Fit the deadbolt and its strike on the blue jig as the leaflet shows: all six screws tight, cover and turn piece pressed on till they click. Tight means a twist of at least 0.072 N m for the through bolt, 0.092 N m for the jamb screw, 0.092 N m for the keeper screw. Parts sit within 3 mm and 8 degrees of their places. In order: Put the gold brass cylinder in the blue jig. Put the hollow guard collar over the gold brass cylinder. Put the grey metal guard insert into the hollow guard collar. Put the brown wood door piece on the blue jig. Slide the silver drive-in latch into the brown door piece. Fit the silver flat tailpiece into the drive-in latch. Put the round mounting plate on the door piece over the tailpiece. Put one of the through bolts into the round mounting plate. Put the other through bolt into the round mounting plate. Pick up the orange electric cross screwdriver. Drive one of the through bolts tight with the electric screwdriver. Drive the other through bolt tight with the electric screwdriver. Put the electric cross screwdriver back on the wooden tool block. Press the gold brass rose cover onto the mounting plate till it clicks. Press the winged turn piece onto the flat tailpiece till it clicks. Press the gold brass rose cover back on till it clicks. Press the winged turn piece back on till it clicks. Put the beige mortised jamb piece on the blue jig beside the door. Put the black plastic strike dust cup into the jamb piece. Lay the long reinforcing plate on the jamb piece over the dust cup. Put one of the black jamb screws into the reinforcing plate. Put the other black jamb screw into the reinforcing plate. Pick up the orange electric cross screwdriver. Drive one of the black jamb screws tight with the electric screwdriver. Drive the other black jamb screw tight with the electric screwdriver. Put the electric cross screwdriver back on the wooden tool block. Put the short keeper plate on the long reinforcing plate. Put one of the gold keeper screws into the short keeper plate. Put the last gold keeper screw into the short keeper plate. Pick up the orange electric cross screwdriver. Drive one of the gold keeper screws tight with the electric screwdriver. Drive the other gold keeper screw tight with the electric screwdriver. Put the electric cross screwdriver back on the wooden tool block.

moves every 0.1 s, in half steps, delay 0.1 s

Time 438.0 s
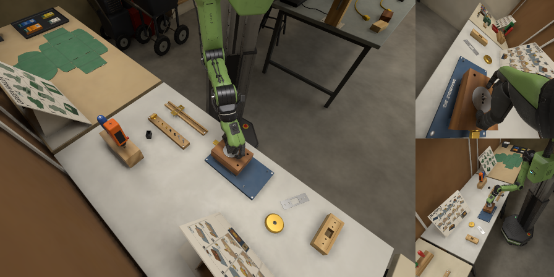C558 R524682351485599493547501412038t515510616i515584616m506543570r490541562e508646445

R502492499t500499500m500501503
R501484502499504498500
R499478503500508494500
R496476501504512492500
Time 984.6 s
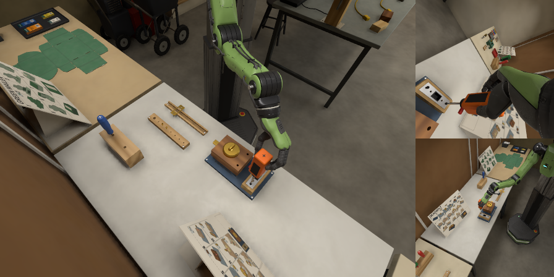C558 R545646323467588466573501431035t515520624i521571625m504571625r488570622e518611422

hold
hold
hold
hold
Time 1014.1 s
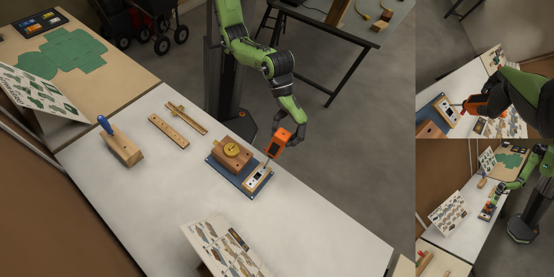C558 R560642340474589462584501446032t514522624i521567625m503572625r488571622e526618434

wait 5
R501498502
R501500504499502498500
R501502504501504497500
R499502504t499533488r501493498
R499504503502502499500
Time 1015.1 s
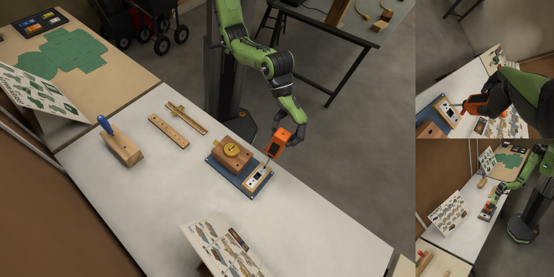C558 R560642340475589463583500444032t514522624i521567625m503572625r488571622e526618434

R499508504
R501506502
hold
hold
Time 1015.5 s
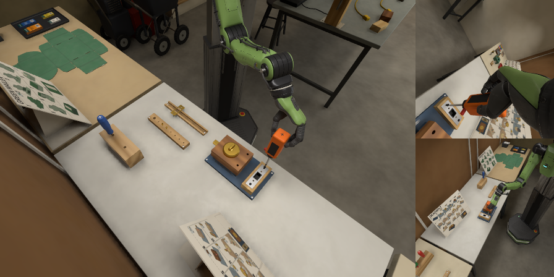C558 R560644341475590464583501444032t514522624i521567625m503572625r488571622e526618435

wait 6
R499498503
R499498504
hold
R499500503
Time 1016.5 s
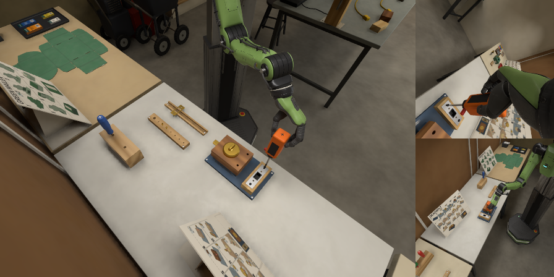C558 R560644341475590464583501444032t514522624i521567625m503572625r488571622e526618435

R498500501
hold
hold
hold
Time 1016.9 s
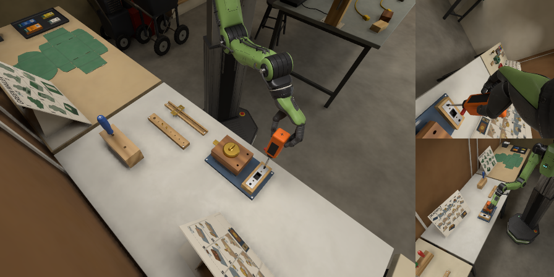C558 R560644341475590464583501444032t514522624i521567625m504572625r487571621e526618435

hold
Rt500533488m502484494r500493498
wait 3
R500498500
hold
R500500500
R501502502
R501504502
R501504502
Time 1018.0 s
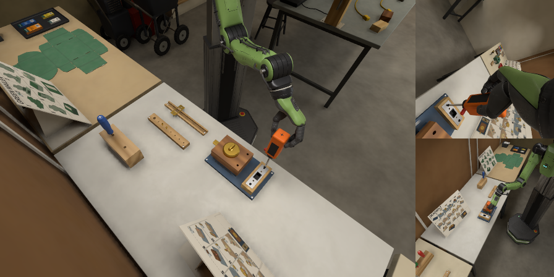C558 R560645341475590464583501444032t515522624i521567625m504572625r487571621e526618435

R498504501
R498504501
R498506501
R500508500
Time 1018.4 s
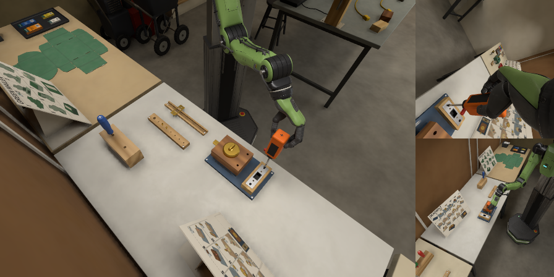C558 R560645341475590463583500444032t515522624i521567625m504572625r487571621e526618435

hold
hold
R498508501
hold
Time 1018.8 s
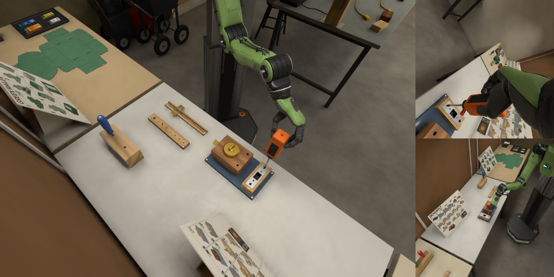C558 R560645341475589463583500444032t514522624i521567625m504572625r487571621e526619435

hold
hold
hold
hold
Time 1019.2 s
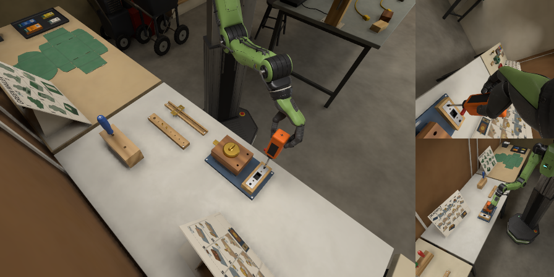C558 R560645341475589463583500444032t515522624i521567625m504572625r487571621e526619435

hold
Rt501533489r501493498
hold
hold
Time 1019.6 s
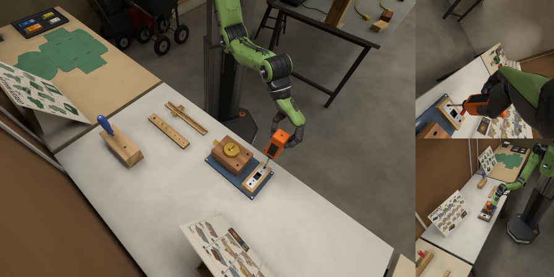C558 R560645341475589463583500444032t515522624i521567625m504572625r487571621e526619435

hold
hold
hold
hold
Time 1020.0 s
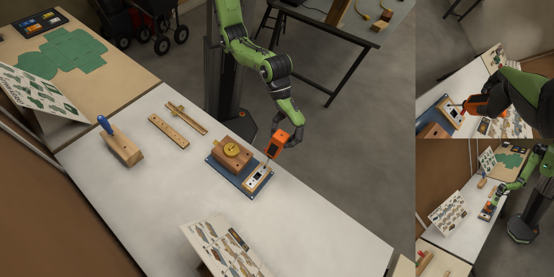C558 R560646341475589463583500444032t515522624i521567625m504572625r487571621e526619435

R498506501
hold
hold
R500506500
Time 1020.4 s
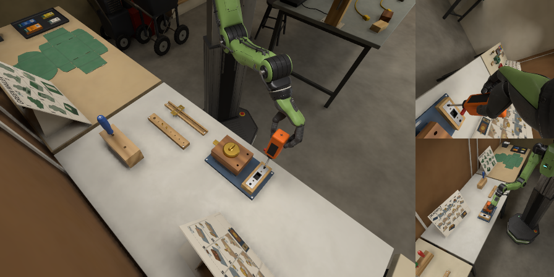C558 R560646341475589463583500444032t515522624i521567625m504572625r487571621e526619436

hold
hold
hold
R500508500
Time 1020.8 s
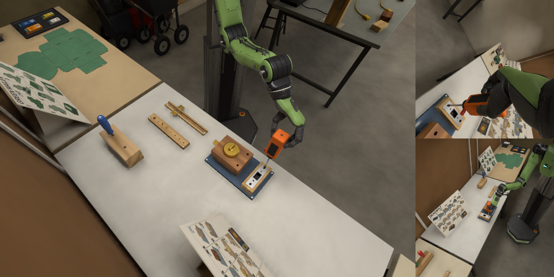C558 R560646341475590463583500444032t515522624i521567625m504572625r487571621e526619436

hold
hold
hold
hold
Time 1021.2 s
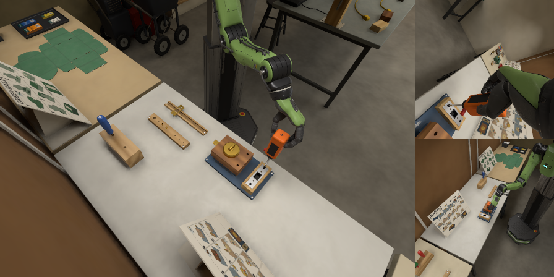C558 R561646341475589463583500444032t515522624i521567625m504572625r487571621e526619436

hold
hold
hold
R497506499
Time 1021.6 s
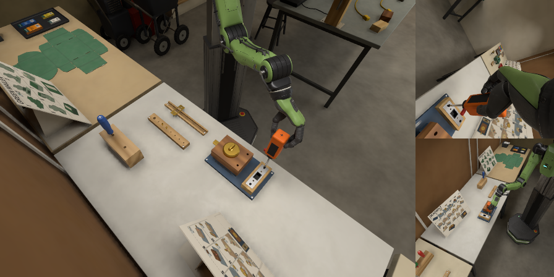C558 R561646341475589463583500444032t515522624i521567625m504572625r487571621e526619436

hold
hold
R500506500
hold
